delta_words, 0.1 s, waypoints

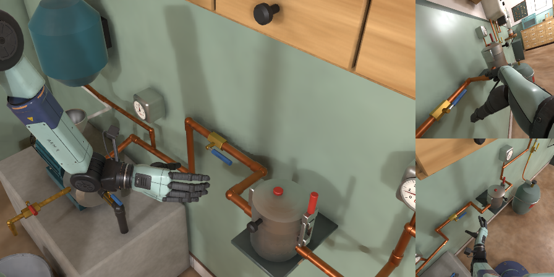R -55 714 712, 78 38 49, 61 -29 -74, 96, tips 15 -12 123, 21 105 124, 4 106 125, -12 107 122, -28 105 102. Camera 1572, -1 65 76, 100 2 0

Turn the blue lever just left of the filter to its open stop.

R left 8 up 5 near 5 tipaway 0t500500500i500500500m500500500r500500500l500500501
